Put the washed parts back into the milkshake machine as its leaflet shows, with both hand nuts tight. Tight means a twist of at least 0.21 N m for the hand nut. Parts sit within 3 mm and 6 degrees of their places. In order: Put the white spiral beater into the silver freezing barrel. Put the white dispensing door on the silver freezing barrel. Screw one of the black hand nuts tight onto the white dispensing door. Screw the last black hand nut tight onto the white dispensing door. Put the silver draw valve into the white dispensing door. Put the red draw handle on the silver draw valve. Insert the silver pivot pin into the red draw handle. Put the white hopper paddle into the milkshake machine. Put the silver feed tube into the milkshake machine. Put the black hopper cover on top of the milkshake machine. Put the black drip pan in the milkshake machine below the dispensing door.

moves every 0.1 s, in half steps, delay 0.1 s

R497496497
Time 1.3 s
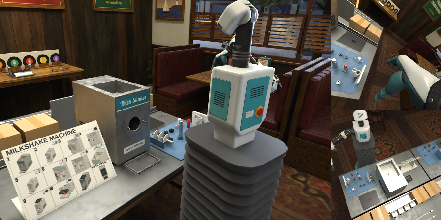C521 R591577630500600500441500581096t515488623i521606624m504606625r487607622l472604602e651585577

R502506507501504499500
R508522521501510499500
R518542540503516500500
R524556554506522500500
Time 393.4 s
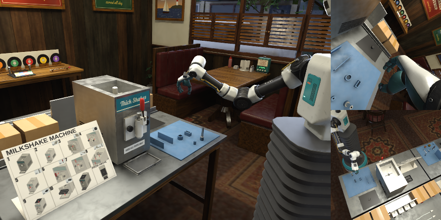C521 R539613608518597519427500568039t515520625i524574626m506574625r490540566l479539559e618604560

R558598486499516502500t501506499i500495499m500496499
R561600486499516502500t501515497i499490499m500491498r500500497l500500498
R564602489497516503500t500504500i500498500m500498500r500501500l500501500
R566598490497516503500t499495501i500503501m500503501r500500501l500500501
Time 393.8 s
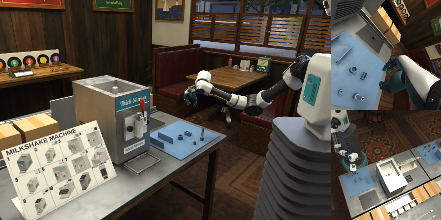C521 R551633606519597516435500576023t516530623i523567625m506568624r490540564l479539558e634612561

R564590489497514503500
R563582485497512503500
R550564484497510503500
R534544487499508502500
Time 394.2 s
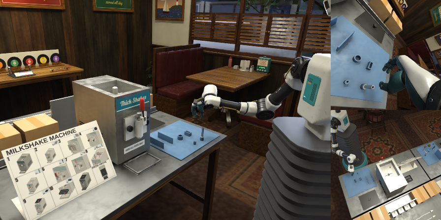C521 R563651604518598513442500582035t515522624i523572626m506572625r490540566l479539560e648616561

R516520493
R505506497
hold
hold
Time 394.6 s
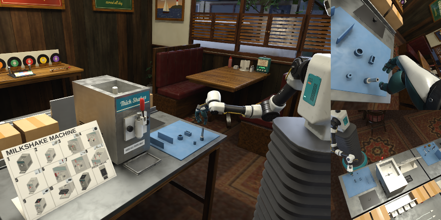C521 R566655603517598512444500583035t515522624i523572626m506572625r490540566l479539560e650617560

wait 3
R500498497
R498498499
hold
hold
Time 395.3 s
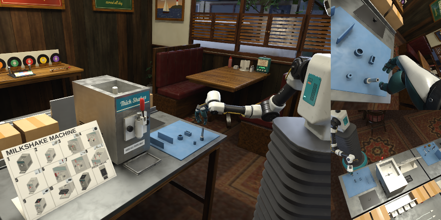C521 R566655603518598512444500583035t515522624i523572626m506572625r490540566l479539560e650617560

hold
R504514493
R507532488
R511544491
R508542496
